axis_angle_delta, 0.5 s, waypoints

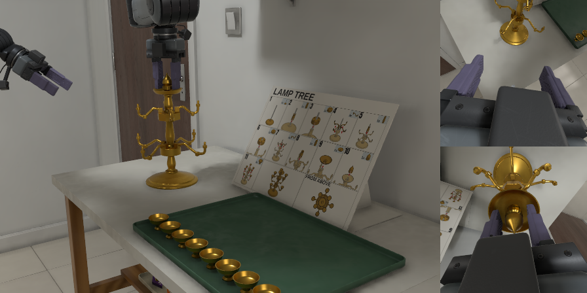R 394 -58 279, 0 0 -100, 5 100 0, 43. L 309 238 275, 24 -77 -59, -95 -30 0, 94. Base. Camera -828 -702 450, 90 36 -25, 37 -93 -2

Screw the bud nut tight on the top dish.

right position: 0.0 0.0 0.0; rotation: 0.00 0.00 1.00 27.3
left position: 0.0 0.0 0.0
base: 0.0 0.0 0.0
